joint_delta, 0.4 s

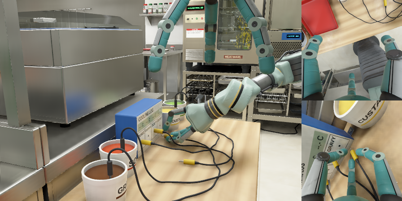R joints 65 57 -84 106 38 -73 -77, 634 -356 20, 80 -18 -58, -56 13 -82, 25, tips 0 -20 146, 17 10 147, -18 10 146. L joints 119 14 -97 75 -104 120 -69, 519 44 288, 0 0 -100, 0 -100 0, 142, tips 0 82 147, 71 -41 147, -71 -41 147. Torso joints 304. Camera 514 453 328, 21 -95 -24, -98 -22 -1

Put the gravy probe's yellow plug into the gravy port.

R491477509500512422559492t500503499i495498498m504498499 L500500500499500500499500
